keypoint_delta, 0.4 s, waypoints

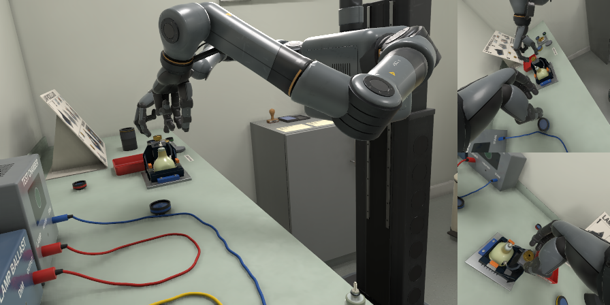R -231 185 1006, 1 100 0, -92 1 -40, 38, tips 17 20 124, 26 74 125, 6 74 125, -13 40 66. L -122 133 771, 0 100 0, 57 0 -82, 30, tips 17 -24 123, 26 -70 125, 6 -71 125, -13 -40 67. Base. Camera 322, -3 26 96, 99 10 0

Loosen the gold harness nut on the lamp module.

R500502500507500465491500536t500499500i500500500m500501500r500500499 L500500500503500496497500503t500500500i500500500m500500500r500500500 B500500500
